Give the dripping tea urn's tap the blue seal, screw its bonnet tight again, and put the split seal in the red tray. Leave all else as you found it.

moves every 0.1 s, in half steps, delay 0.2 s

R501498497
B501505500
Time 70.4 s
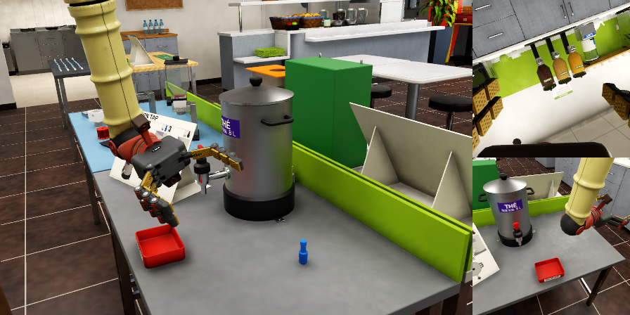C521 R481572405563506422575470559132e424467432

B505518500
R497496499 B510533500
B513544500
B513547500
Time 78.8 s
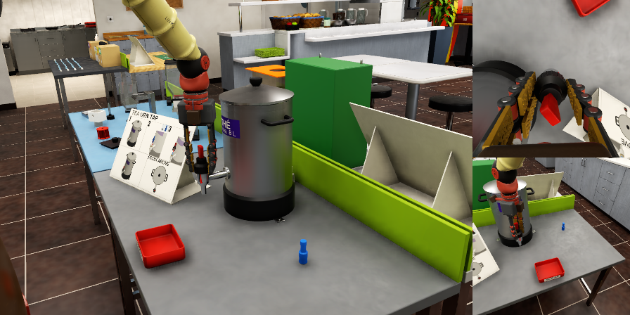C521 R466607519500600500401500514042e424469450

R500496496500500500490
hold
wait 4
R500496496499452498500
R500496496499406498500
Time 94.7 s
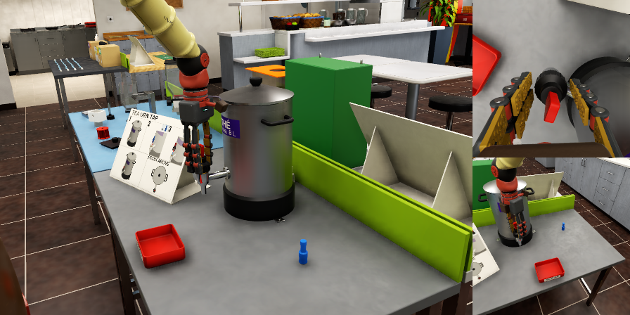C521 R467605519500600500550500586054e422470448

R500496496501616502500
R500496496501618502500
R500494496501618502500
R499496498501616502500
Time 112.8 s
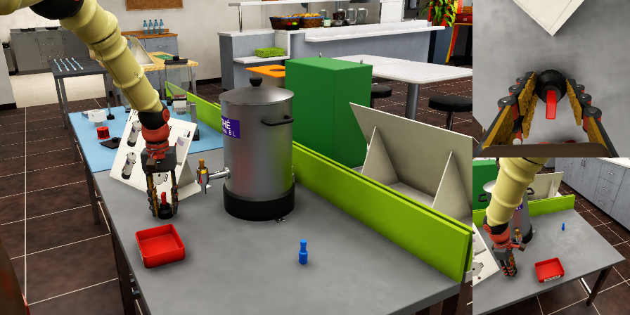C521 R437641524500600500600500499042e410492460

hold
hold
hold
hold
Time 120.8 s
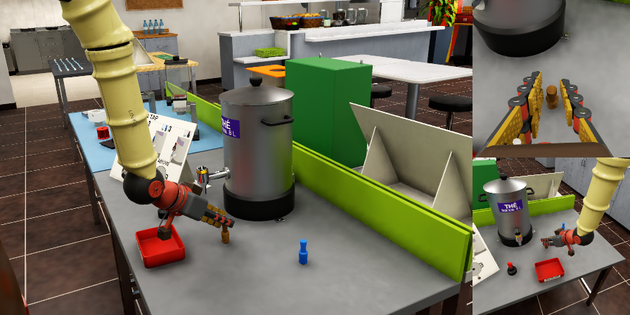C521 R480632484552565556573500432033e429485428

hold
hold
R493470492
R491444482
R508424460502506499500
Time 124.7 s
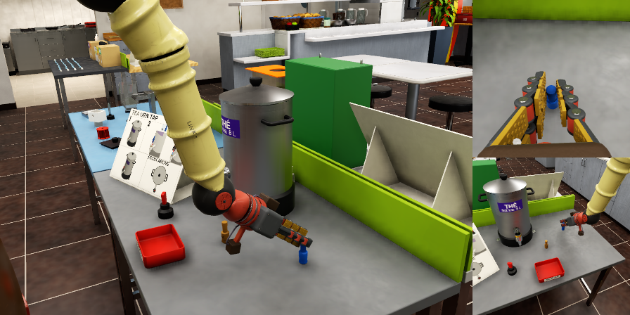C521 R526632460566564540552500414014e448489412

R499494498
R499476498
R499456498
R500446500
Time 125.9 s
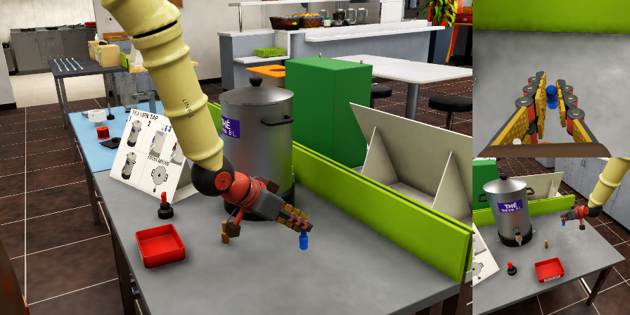C521 R526622460566564540552500415013e445480411

R430454559500486500500
R427450565500484500500
R427452568500484500500
R427452568501482502500
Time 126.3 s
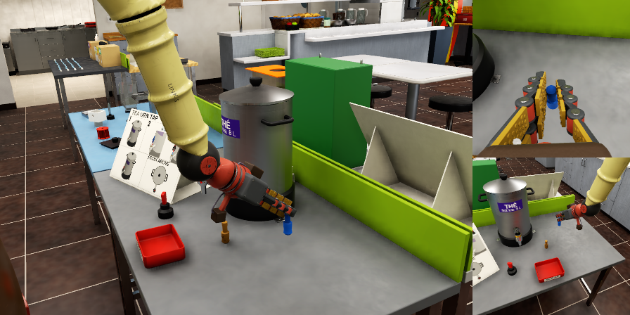C521 R514614470562564545559500419013e436472415

R427452568501482502500
R427452568501482502500
R425452569500482500500
R428452570500482500500
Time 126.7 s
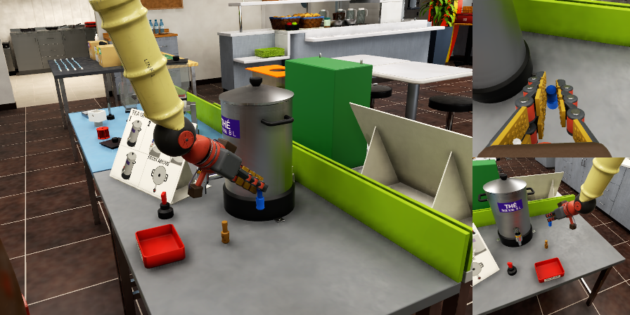C521 R499604484557564552567500426013e426464419

R428454570501482502500
R428456570501482502500
R425460569501482502500
R426468571500482500500
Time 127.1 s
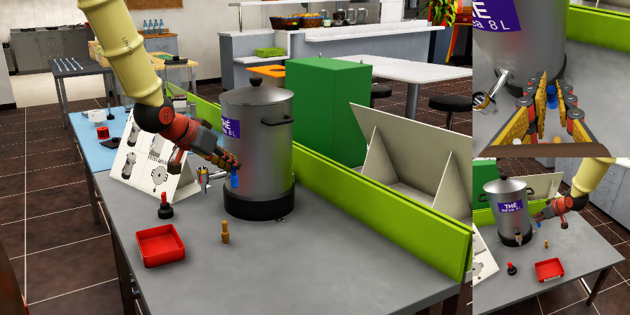C521 R484595499550564558576500435013e417457422

R429474569500484500500
R441482557501486502500
R458490539503490501500
R479496520
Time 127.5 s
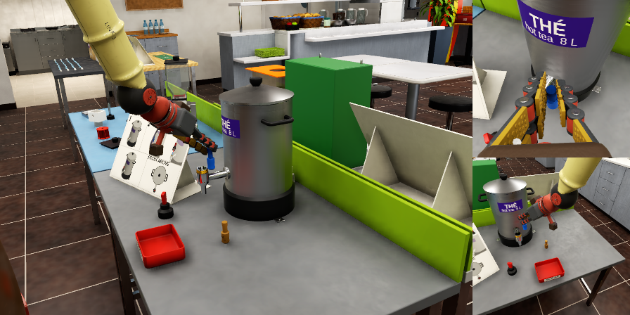C521 R469590514543565563583499444013e409454425

hold
R499496498500498500500
R500496496
hold
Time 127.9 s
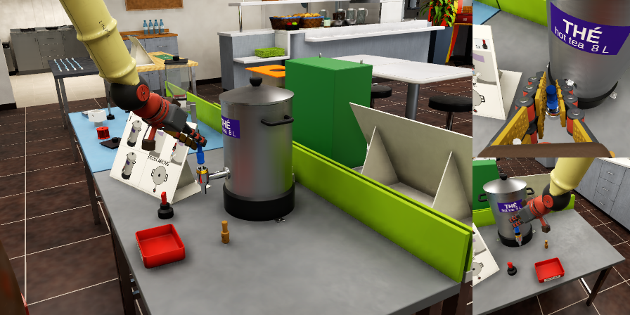C521 R465590518541564565584500446013e409455426

hold
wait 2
R500494496
hold
hold
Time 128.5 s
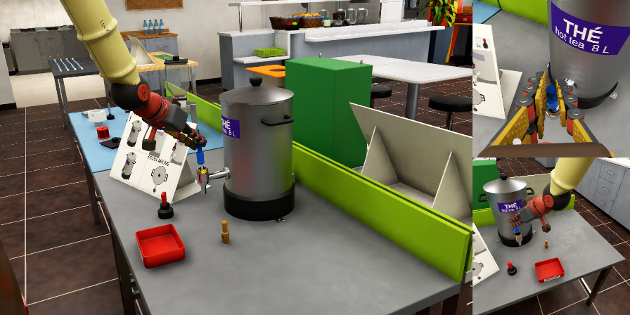C521 R465590518541564565585500447013e408455426

hold
R502508499
R503520501
R502530499
R501532497
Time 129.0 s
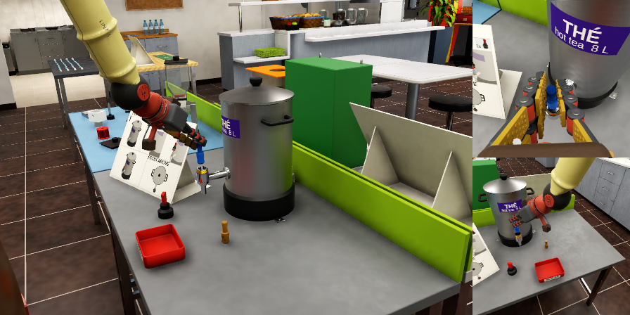C521 R465591518541564565585500447013e409456427

R500534496
R501530497
R501526497
R498520497500500500521
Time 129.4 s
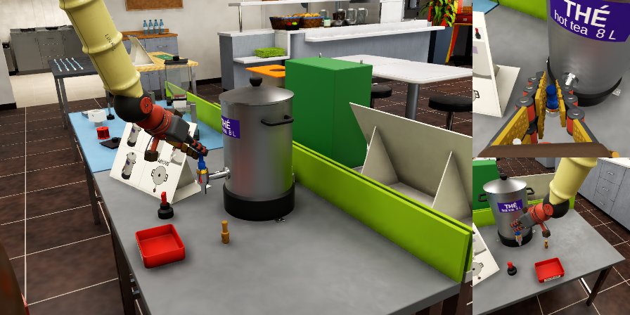C521 R466598518541564565585500447013e411462431

R498510497
hold
hold
hold
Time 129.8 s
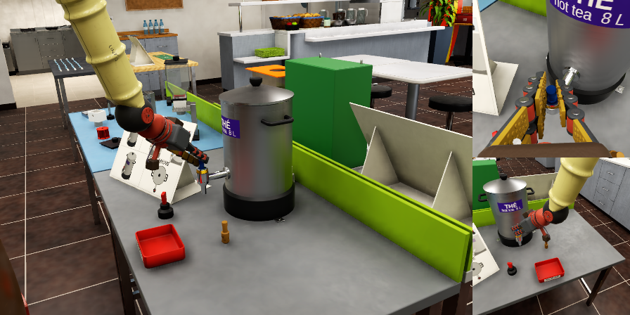C521 R466602518541564565585500447013e412464432

hold
R501496497
hold
hold
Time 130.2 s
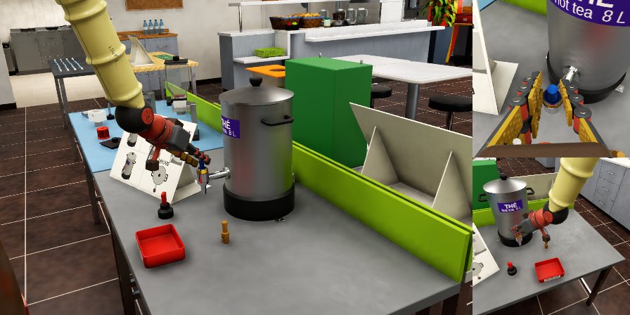C521 R466603518541565565585500447034e412464432

hold
R489480481500500500528
R478466467497498499500
R468468463487492498500
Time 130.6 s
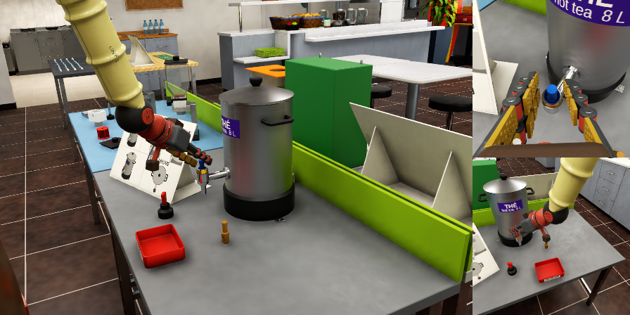C521 R465602517541565565585500447034e412463431

R466486471474484499500
R466502483469480500500
R467512487468478501500
R466516490468476501500
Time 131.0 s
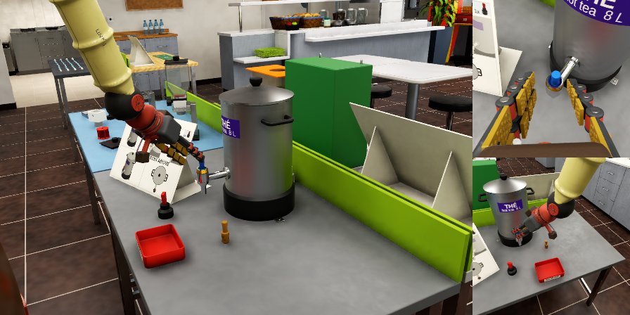C521 R458598511535573558589492456054e408456427

R466516495469474500500
R465518500469474500500
R467522504471474502500
R468522510472474503500
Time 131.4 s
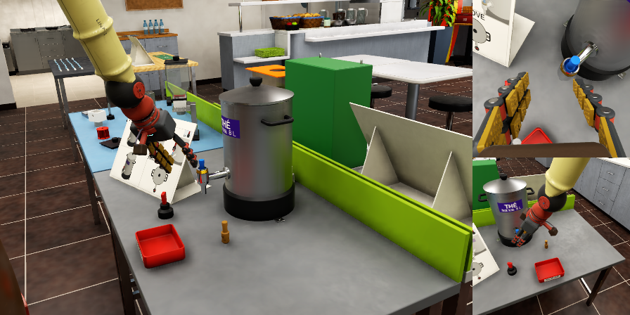C521 R451603510526585546596484475062e407454430

R473524514473472502500
R474522518473472502500
R474524518474472504500
R476522522474472504500
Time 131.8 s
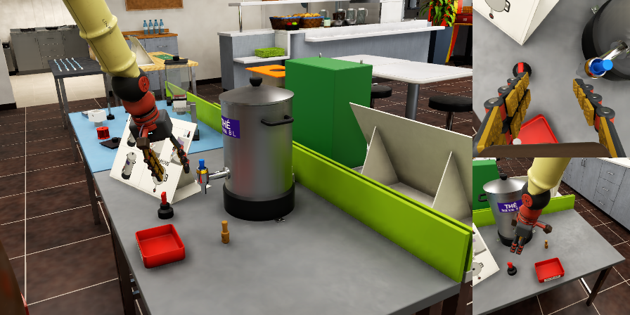C521 R446608513517593533598483498063e407458436

R477524521475472506500
R480524521475470506500
R480526521476470507500
R481524523476470507500
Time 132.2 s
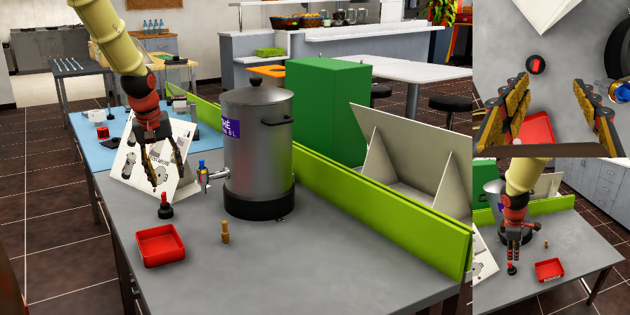C521 R441614518508598517597488521062e407465444

R482524525479472508500
R486520520483478506500
R491514512489484505500
R496504505
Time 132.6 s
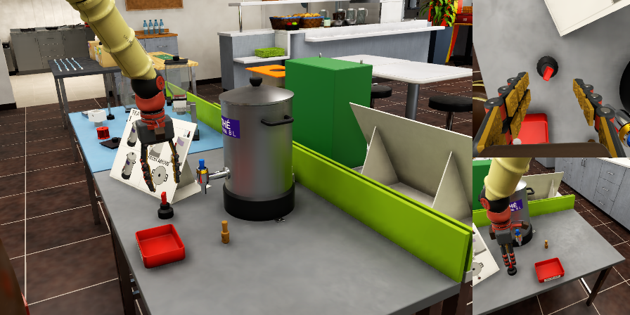C521 R438620523501600502591498541062e408475453

hold
R498494497500500500500
hold
hold
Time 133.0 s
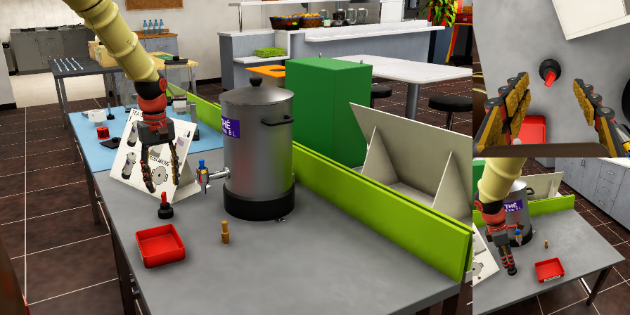C521 R437620524500600500590500544062e408477454

hold
hold
R501518497
R498540497502500499492
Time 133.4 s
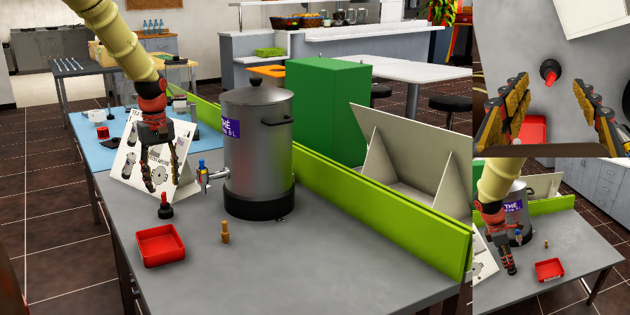C521 R437620524500600500590500544063e408477454

R497562495500500500500
R499566498
R501562497
R500552496
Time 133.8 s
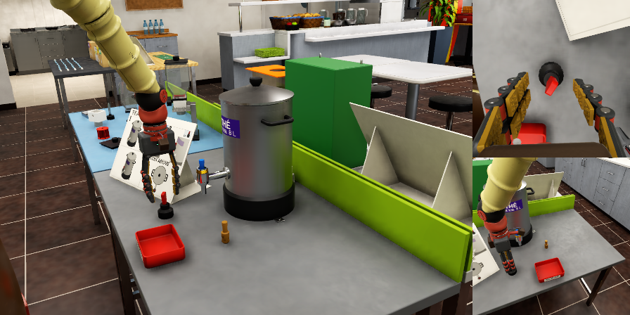C521 R437632524500600499590501544062e409486457

R498538497
R498528497
R499514498
hold
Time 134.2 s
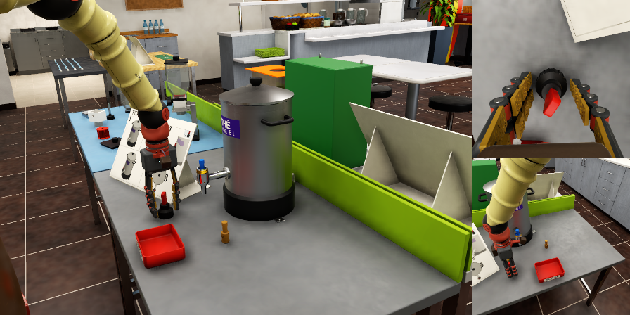C521 R437642524500600499590500544055e410493459

hold
R501496497500500500460
R501496497500500500460
R501496497502500499460
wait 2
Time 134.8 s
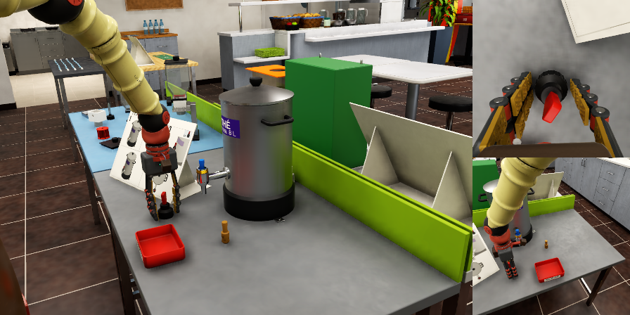C521 R437642524500600500590500544054e410494459

R499496498500500500460
R499496498500500500460
R499496498500500500490
R501496497500500500490
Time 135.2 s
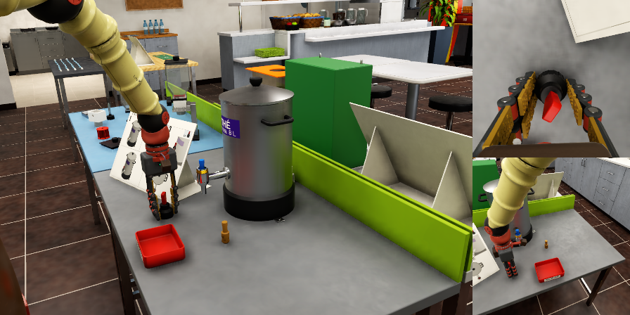C521 R437642524500600500590500544042e410494459

R501496497500500500490
R501494497
R498476497
R498454497
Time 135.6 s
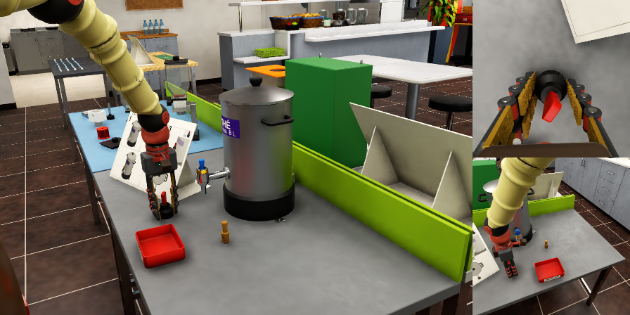C521 R437642524500600500590500544042e410494459

R499444498
R500452496
R501470497
hold
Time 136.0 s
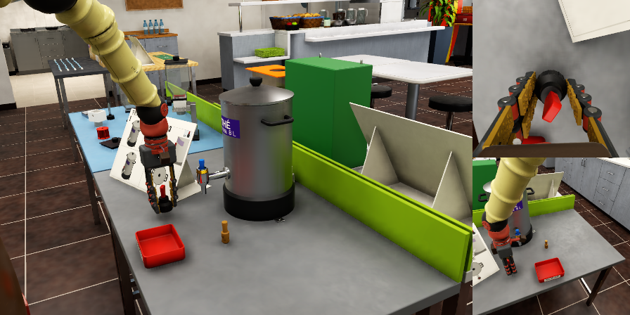C521 R437635524501600500590499544042e409487457

hold
hold
R506472494500492500500
R514444492500484500500
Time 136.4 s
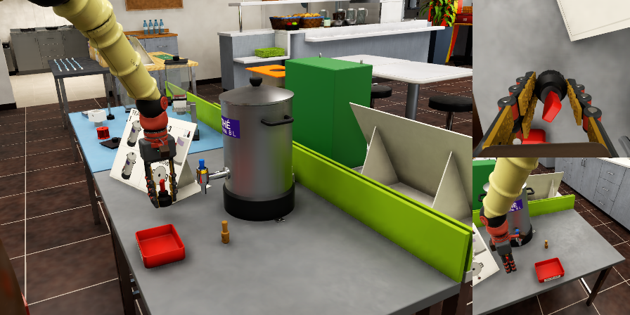C521 R437633524500600500590500544042e409486457

R523416491500476500500
R526404489500472500500
R533398489500468500500
R541398487498466501500
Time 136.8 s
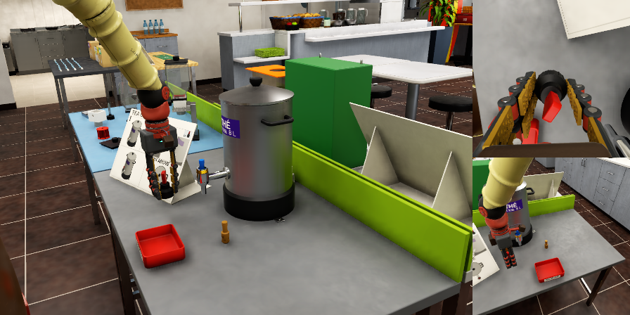C521 R440621523500600500583500555042e410476453

R549404484497466499500
R559412485497466499500
R573432486500468500500
R583458487500470500500
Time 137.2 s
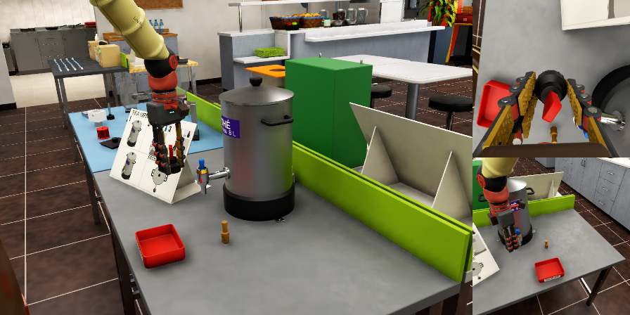C521 R449601521500600500568500573042e412465446

R575482489500476500500
R555498490499482498500
R526500493
R507496496
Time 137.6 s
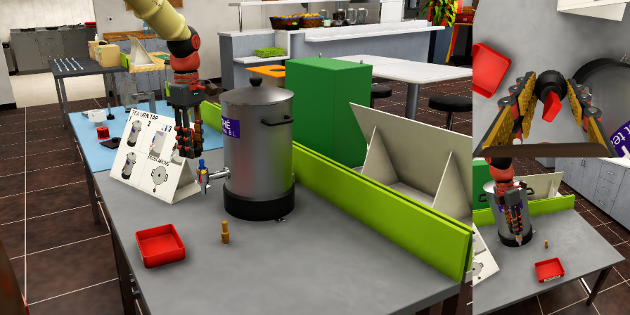C521 R464595519499600500552501585042e420467444

hold
hold
R501514497
R502532496
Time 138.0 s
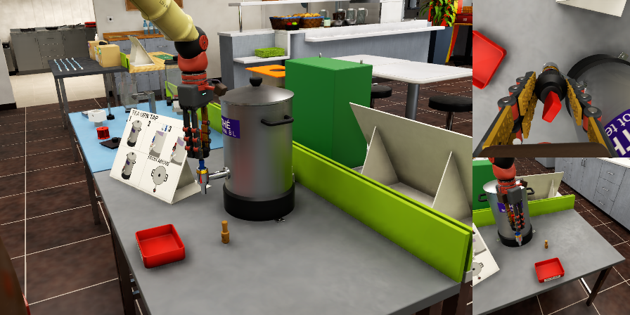C521 R466595519500600500550500586042e420467444

R502540496
R501532497
R499524498
R498518497
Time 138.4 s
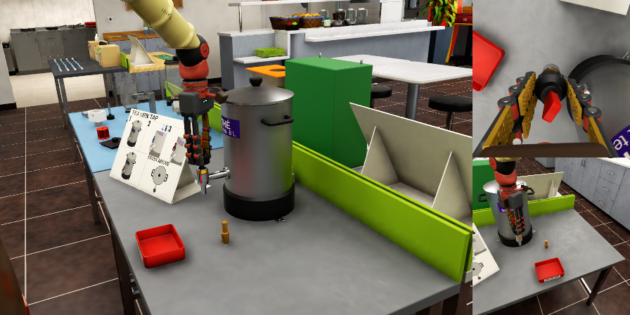C521 R467602519500600500550500586042e421471446

R499508498
R500502496500506500500
R501502497501546502500
R501502497501588502500
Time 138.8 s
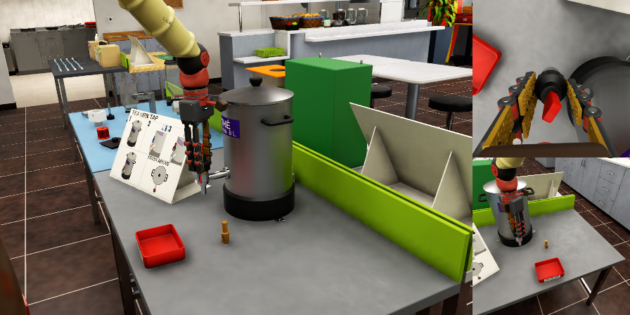C521 R467605519500600500551500586042e421473447

R501502497501612502500
R501502497501618502500
R501502497503620501500
R501502497503618501500
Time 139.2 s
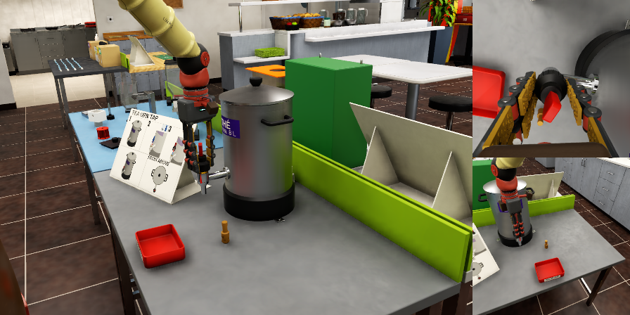C521 R467605519500600500591500542042e422473447

R501502497503618501500
R501502497503618501500
R501502497503618501500
R501502497503618501500
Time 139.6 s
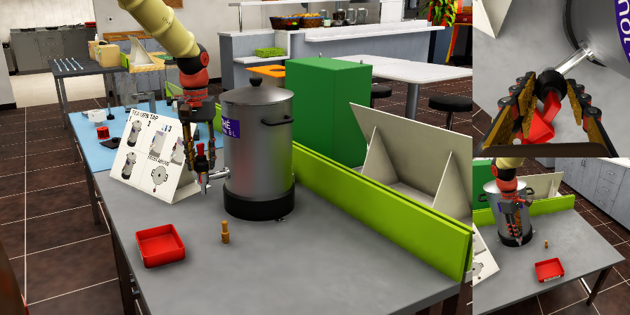C521 R467605519500600499592499460042e421473447

R501502497504620502500
R501502497504620502500
R502502499503618501500
R502500499503618501500
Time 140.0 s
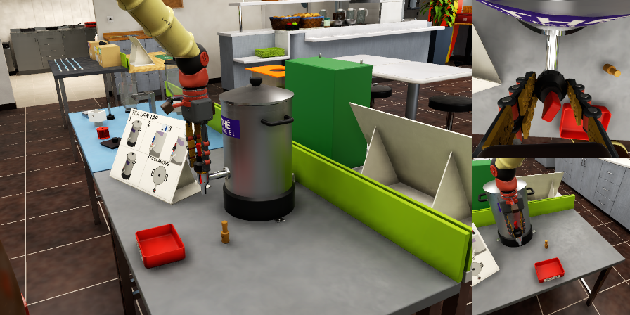C521 R466605519500600499532499405042e422473447

R502500496503618501500
R502500496503618501500
R502500496504618500500
R502500496503620498500
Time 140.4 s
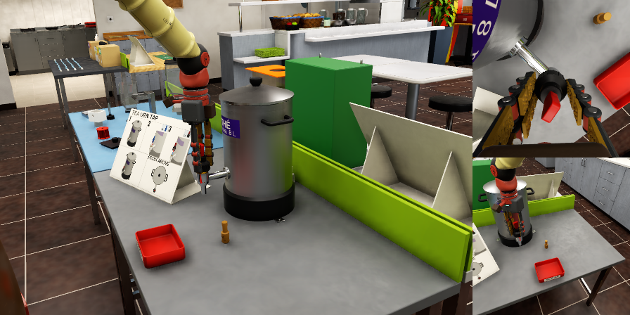C521 R466605519499600499451499413042e422474447

R502500496502620499500
R502500496502614499515
R502502496502588499512
R502502496502558499500
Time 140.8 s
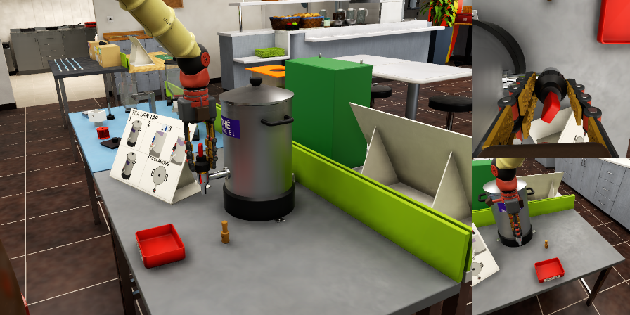C521 R466605519499600499403499478042e422473447

R502502496502528499500
hold
R502500496500502500500
hold
